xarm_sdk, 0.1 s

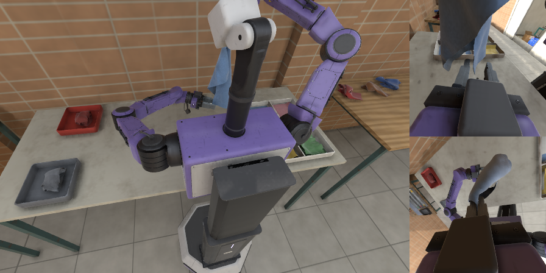R 459 -109 1329, 14 35 -93, -26 -89 -37, 6. L 473 -69 990, -35 -92 -17, -93 36 -1, 36. Base. Camera -306 190 1667, 63 -17 -76, -23 -97 3
right.set_servo_cartesian([458.5, -109.3, 1329.3, -158.1, -1.8, -16.8])
right.set_gripper_position(57)
left.set_servo_cartesian([472.9, -69.1, 989.7, -178.1, -80.0, -112.8])
left.set_gripper_position(324)
base.move(0.0, 0.0, 0.0)

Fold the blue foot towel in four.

right.set_servo_cartesian([458.5, -109.2, 1329.4, -158.1, -1.8, -16.8])
right.set_gripper_position(65)
left.set_servo_cartesian([473.0, -68.8, 989.9, -178.0, -80.0, -112.6])
base.move(0.2, 0.0, 0.0)
